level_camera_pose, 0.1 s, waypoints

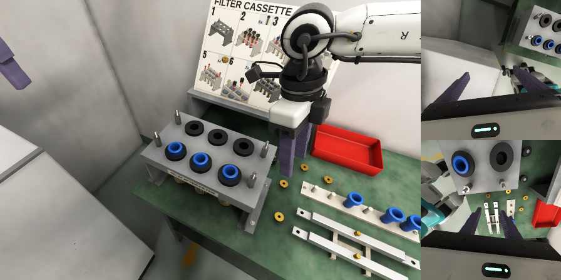R 184 352 241, 19 97 -18, 68 0 74, 56. L -370 165 272, 0 100 0, 100 0 -5, 128. Base. Head 3 49. Camera 593, 0 76 65, 100 0 0
R546588310519597482568500574056 L407541318500600500600500495128 B500500500 E500500

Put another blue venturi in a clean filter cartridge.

R565596311524595479567500574056 E501500
